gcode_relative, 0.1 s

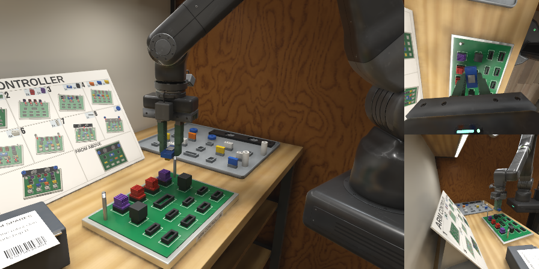R 413 297 131, 0 0 -100, -84 -54 0, 25. Base. Camera -105 638 375, 73 -61 -32, -63 -78 4

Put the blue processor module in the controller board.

G91 G1 X-6.8 Y7.0 Z-4.7 A0.2 B0.0 C-3.9 S0.3
